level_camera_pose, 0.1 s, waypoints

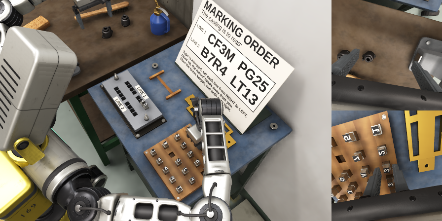R 109 874 419, 0 100 0, 83 0 56, 25. L -283 748 890, 0 100 0, -83 0 -56, 110. Base. Camera 912, -2 85 53, 100 2 0
R527718355500600500583500556025 L429687473500600500417500444110 B500500500

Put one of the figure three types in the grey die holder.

R527720355500600499583501557025 L429687473501600499417500444110
